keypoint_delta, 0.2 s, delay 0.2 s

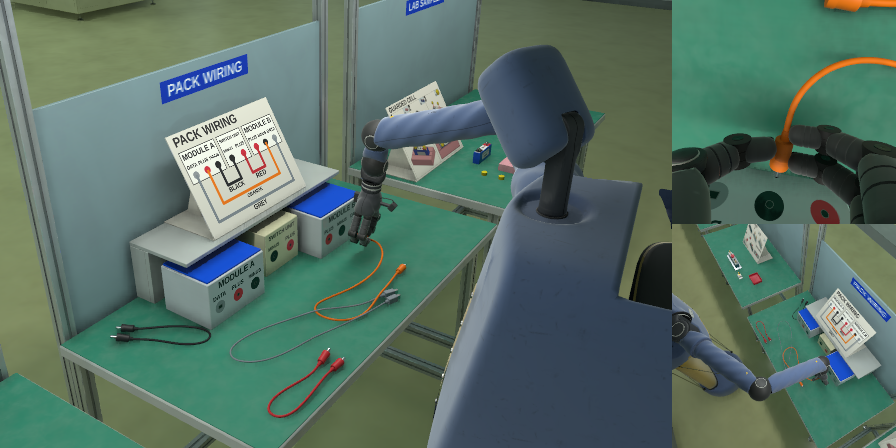R 95 1074 1916, -8 99 7, -46 2 -89, 10, tips 0 -19 158, 15 14 159, -15 15 160. Base. Camera 1124, 0 47 88, 100 -1 0

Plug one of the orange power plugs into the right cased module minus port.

R487500510496500489505499508t500514492i500489494m500487493 B500500500
